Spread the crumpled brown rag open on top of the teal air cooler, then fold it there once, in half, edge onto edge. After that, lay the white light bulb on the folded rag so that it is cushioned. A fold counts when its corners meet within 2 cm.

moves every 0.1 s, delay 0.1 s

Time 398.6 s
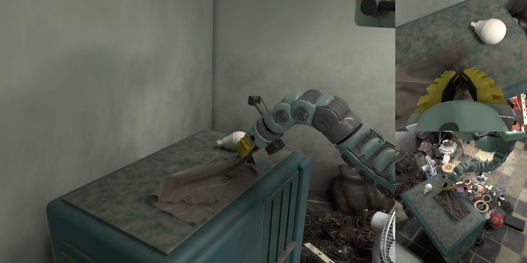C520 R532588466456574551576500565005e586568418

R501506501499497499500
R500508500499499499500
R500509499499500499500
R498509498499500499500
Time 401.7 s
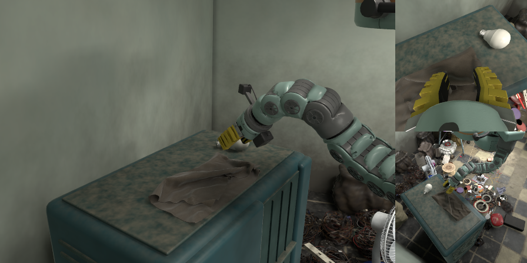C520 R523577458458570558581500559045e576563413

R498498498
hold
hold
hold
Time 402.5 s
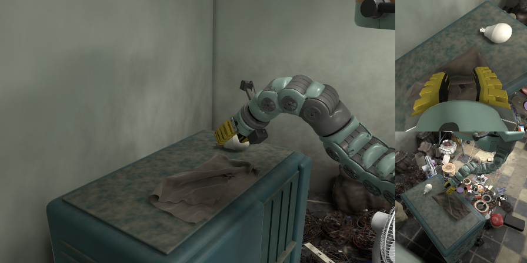C520 R521575455458570557588516545045e574562412

R500500494476531526500
R499500493475533527500
R498500493475533527500
R498500492475533527500
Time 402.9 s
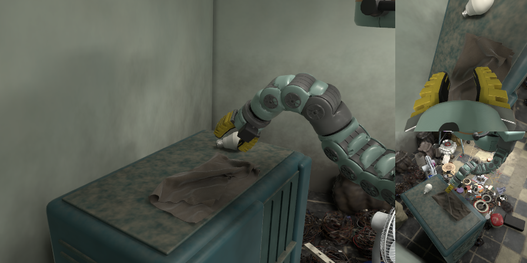C520 R520574452455572552581558490045e574563413

R498500491474533526500
R497501490473533525500
R495502489473534523500
R495502487472534523500
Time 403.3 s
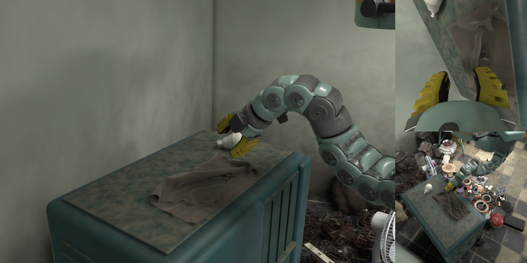C520 R519574448451573547537566435045e572565412

R495501486472533523500
R495501487472533523500
R495502488472533522500
R495502489474531521500
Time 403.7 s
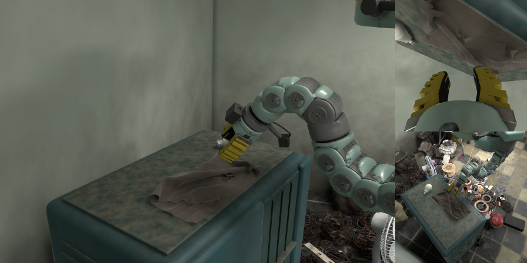C520 R517575442447574541471529409045e567568407

R496501491479524517500
R498501493485517512500
R499500496493509506500
R499500499498503502500
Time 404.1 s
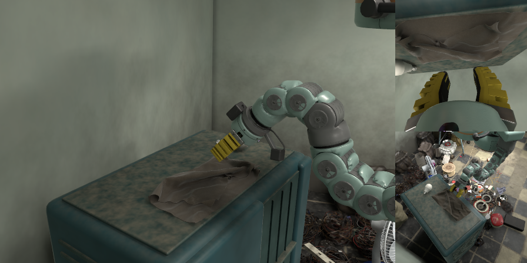C520 R516576439444573539444500417045e566570403

hold
hold
R499499497494506503500e504498506
R497499494487514507500e507496511
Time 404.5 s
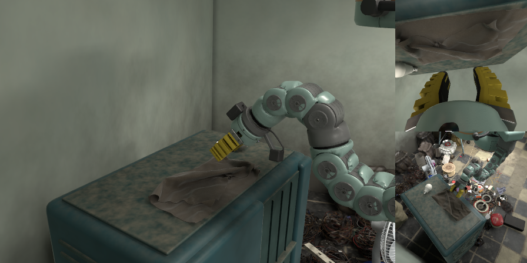C520 R515576438444573538441496420045e566569404

R495499492479521511500e507494512
R494499489473527514500e505493510
R494499487470531515500e503494506
R494499487468532516500e501497503
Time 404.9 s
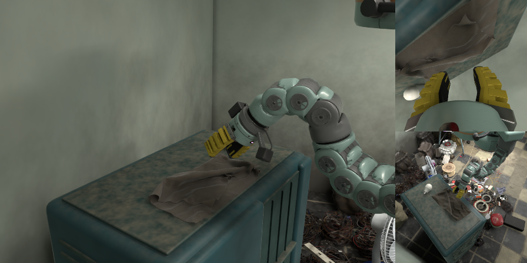C520 R513575435443575533423463448045e568567407

R494499487468532516500e503498503
R494500488468532516500e505498505
R494501488468532515500e508497506
R495503488468532513500e510495506
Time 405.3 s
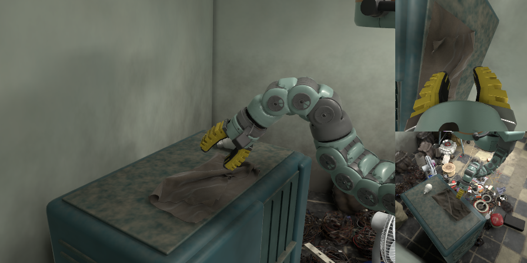C520 R511575429439575525425435512045e570566409

R496506490467532511500e508495505
R497508491466532509500
R497508491466532509500
R497509492465532508503e505502502
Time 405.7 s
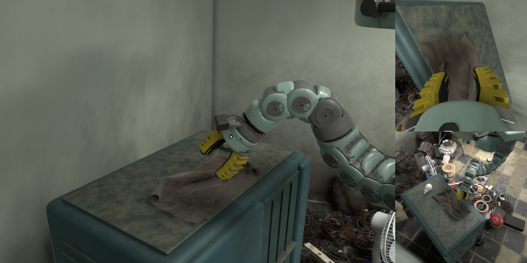C520 R509578425437576518456447572045e572565411

R497509492466531507500e507500504
R498508494469529507500e504507501
R499507495478520505500
R500504497487512503500
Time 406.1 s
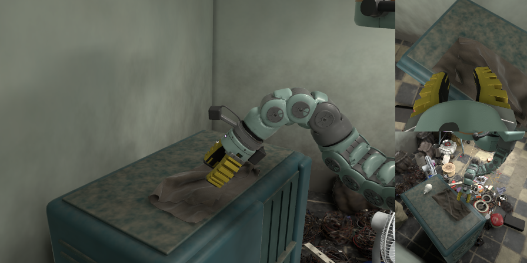C520 R508581422435575509499487599048e574567411

R499503498492508502500e497507496
R499503499493506501500e491511492
R500501499495504501500
hold
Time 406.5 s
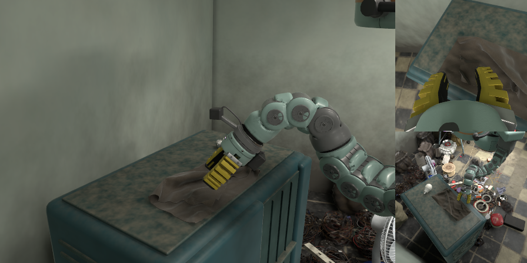C520 R507583421434574507510500599049e571572409

hold
hold
R499503500500496499497
R499505501500493499494
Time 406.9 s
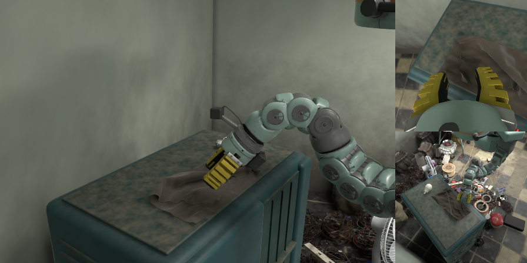C520 R507583421434574507510500599049e572572409

R500507502501491498500
R500508501501489498492
R499508501500488498500
R499507501500488498496
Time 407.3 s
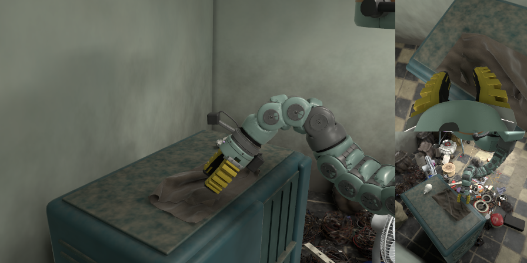C520 R507586421436577496493500600043e571571411

R500508501500489498500
R500508500500489498496
R499508501500489498500
R499508501500489498497
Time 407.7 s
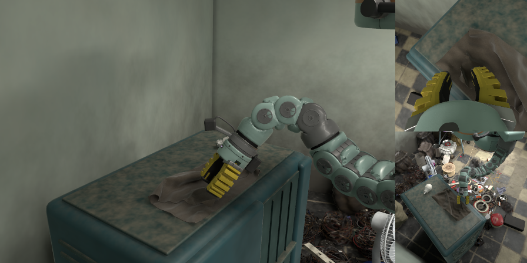C520 R507589422439578486478500598038e570571413

R499508500501491498500
R498509499501494497500
R497510499501497497500
R496510499501499498500
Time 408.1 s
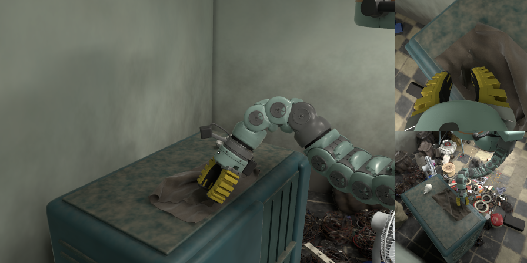C520 R506593422444581480466500594036e568570414

R496512498501500497500
R496511498501500497500
R498507499
hold
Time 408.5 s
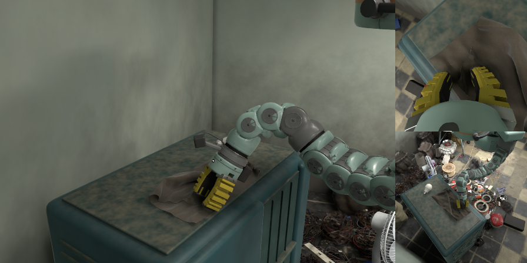C520 R504598421447583481466500594036e565571412

hold
R500499500501500500497
hold
R500500500
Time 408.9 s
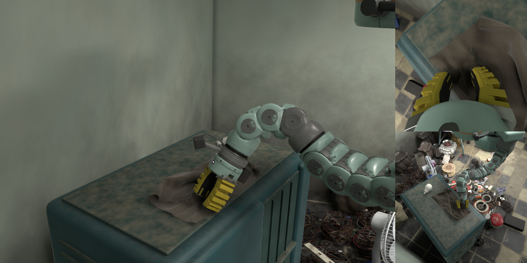C520 R504598421447583481466500594036e565571412

R500501501500500500488
hold
R500500500
R500499500500500500497
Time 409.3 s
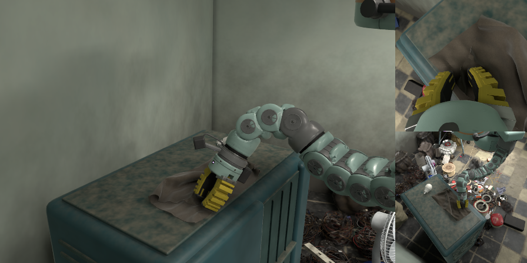C520 R504598421447583481466500594026e565571412

R500499500499500500488
hold
R500500500500500500500
R501500500500500500491
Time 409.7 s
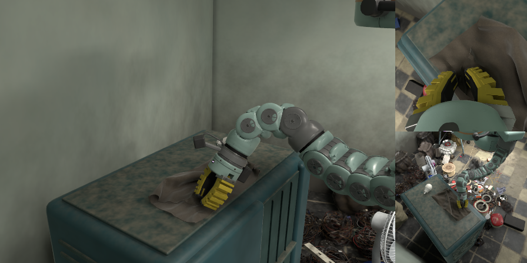C520 R504598421447583481466500594016e565571412

hold
R500499500
R500499500500500500497
hold
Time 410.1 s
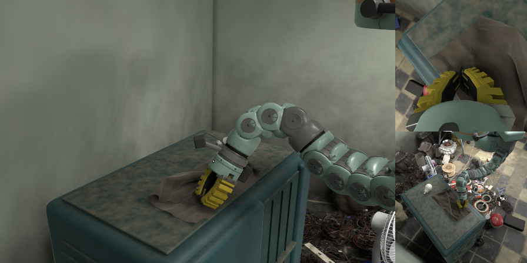C520 R504598421447583481466500594005e565571413

hold
hold
hold
hold
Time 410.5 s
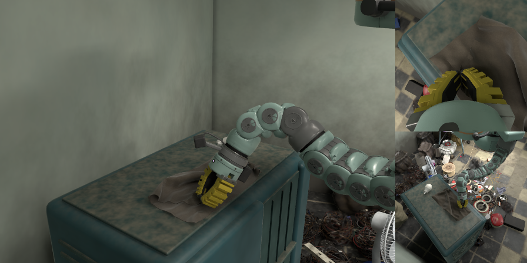C520 R504598421447583481466500594001e565570413

R500499500
hold
hold
hold
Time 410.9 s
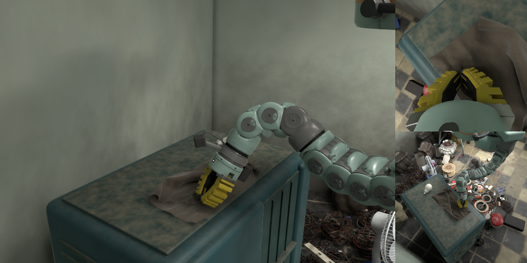C520 R504597421447583481466500594001e565570413

hold
hold
hold
hold
hold
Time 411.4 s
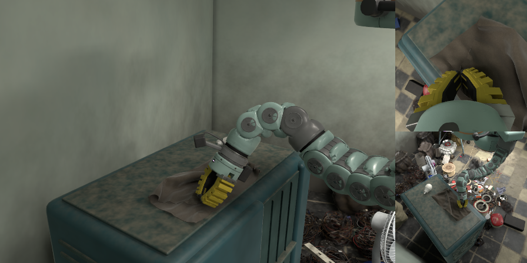C520 R504597421447583481466500594001e565570413

hold
hold
hold
hold
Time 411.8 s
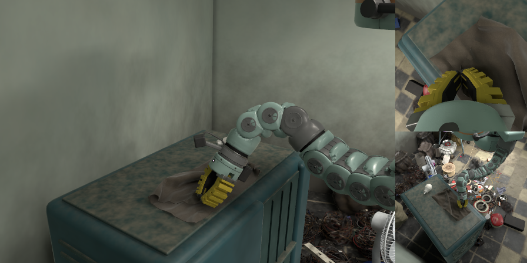C520 R504597421447583481466500594001e565570413

hold
hold
hold
hold
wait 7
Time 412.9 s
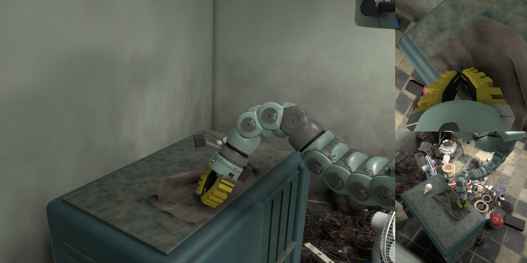C520 R504597421447583481466500594001e565570413

hold
hold
hold
hold
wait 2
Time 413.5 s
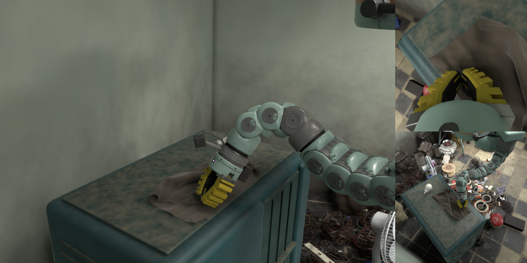C520 R504597421447583481466500594001e565570413

hold
hold
hold
hold
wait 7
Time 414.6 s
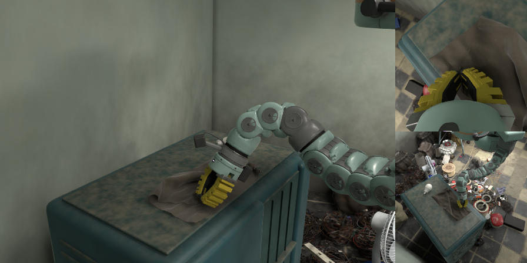C520 R504597421447583481466500594001e565570413

hold
hold
hold
hold
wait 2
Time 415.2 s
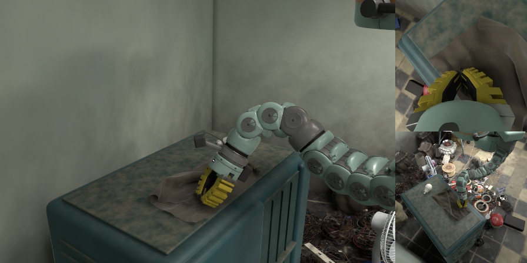C520 R504597421447583481466500594001e565570413

hold
hold
hold
hold
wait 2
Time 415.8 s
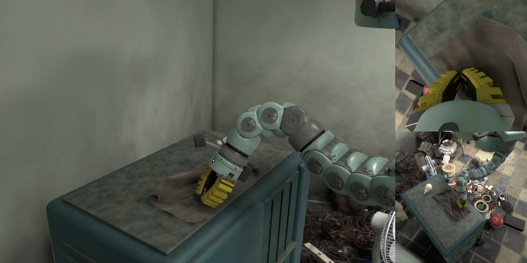C520 R504597421447583481466500594002e565570413

hold
hold
hold
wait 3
R500495500500500501500
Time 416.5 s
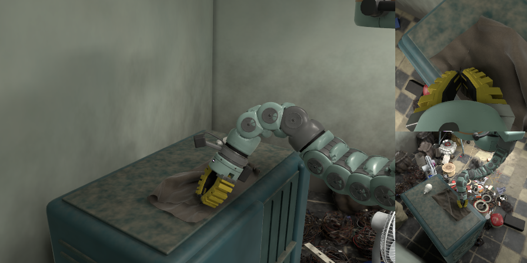C520 R504597421447583481466500594002e565570413

R500490499499500502500
R498488497499500503500
R496488495499499504500
R496489493499499504500
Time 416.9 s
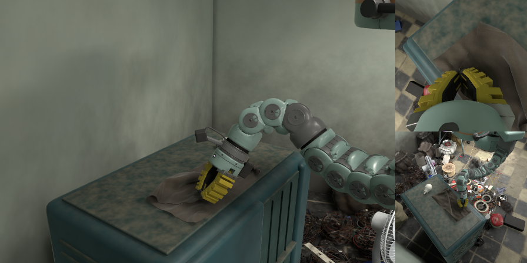C520 R504594421445581480466500594002e565569413

R495489492498498503500
R495490490498498503500
R494491489499498503500
R495496488499498502500
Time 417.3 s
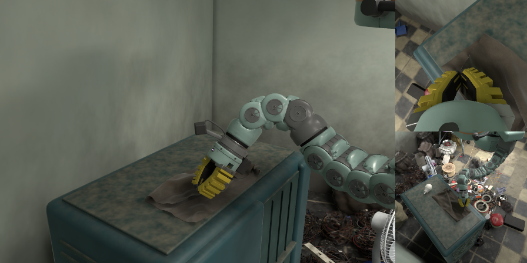C520 R502589417442578477464500593002e565568413

R495499487500498501500
R495502486500498500500
R495503487500498500500
R497502492
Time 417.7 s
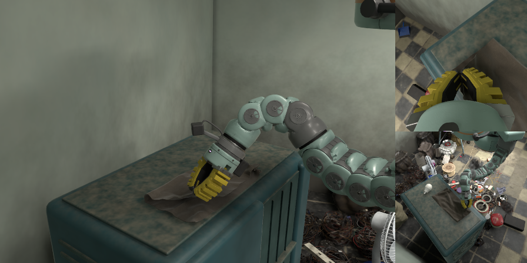C520 R500588412441577475461500592001e563569410

R499500497500499500500
hold
hold
hold
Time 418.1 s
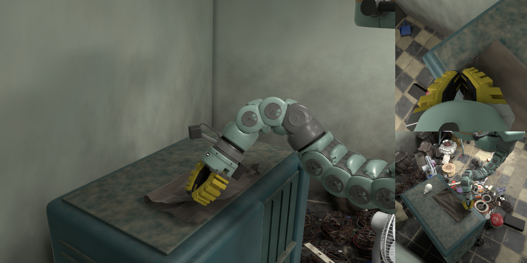C520 R499589409441577474459500591001e562569409

hold
hold
hold
hold
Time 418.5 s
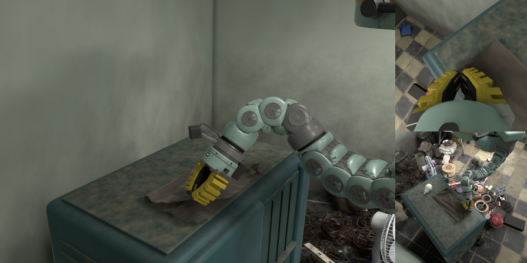C520 R499589409441577474459500591001e562569409

hold
hold
hold
hold
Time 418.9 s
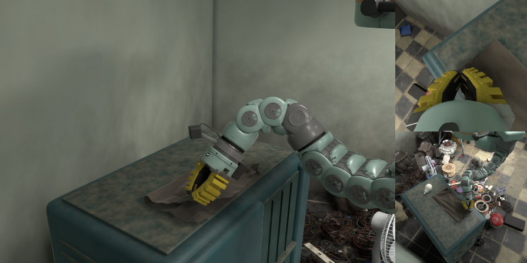C520 R499589409441577474459500591001e563569409

hold
hold
hold
hold
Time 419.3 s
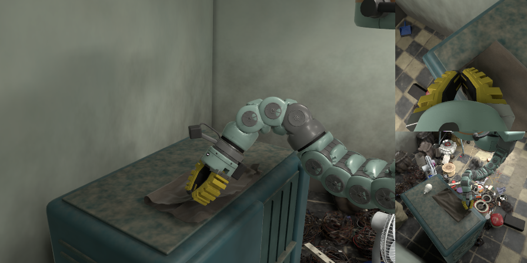C520 R499589409441577474459500591002e563569409

hold
hold
hold
hold
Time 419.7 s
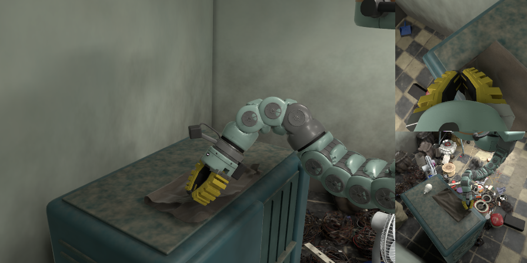C520 R499589409441577474459500591002e562569409

hold
hold
hold
hold
